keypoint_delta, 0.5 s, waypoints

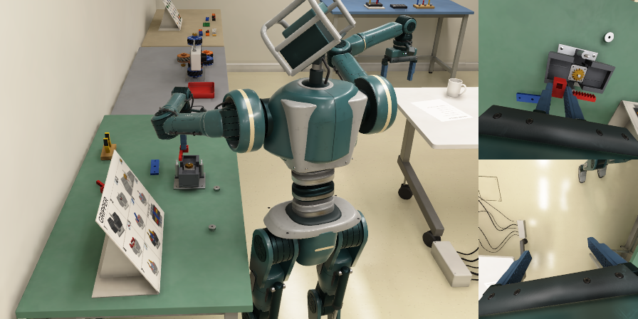R 619 650 1928, 0 100 0, -94 0 -33, 110. L -208 904 1842, 1 100 -1, 4 -1 -100, 23. Base. Camera 1046, 1 46 89, 100 -1 0

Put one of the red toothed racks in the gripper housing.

R500500500 L508528509500500515501500489 B500500500
